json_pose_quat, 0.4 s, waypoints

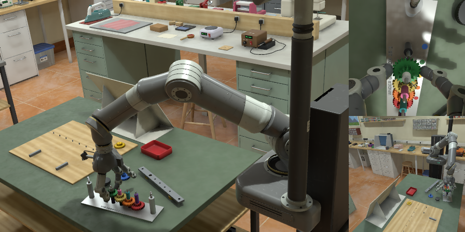R 602 310 63, 0 0 -100, 29 -96 0, 45, tips 0 -36 176, 30 115 166, 0 32 178, -30 114 166. Base. Camera -591 1182 1042, 63 -65 -43, -74 -66 -8
{"arm": {"position": [0.602, 0.310, 0.063], "rotation": [0.000, -0.989, -0.145, 0.000], "gripper": 0.045, "thumb": [0.000, -0.036, 0.176], "index": [0.030, 0.115, 0.166], "middle": [0.000, 0.032, 0.178], "ring": [-0.030, 0.114, 0.166]}, "base": [0.000, 0.000, 0.000]}

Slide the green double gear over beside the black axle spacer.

{"arm": {"position": [0.605, 0.311, 0.102], "gripper": 0.030, "thumb": [0.000, -0.020, 0.172], "index": [0.030, 0.109, 0.170], "middle": [0.000, 0.011, 0.171], "ring": [-0.030, 0.108, 0.170]}}
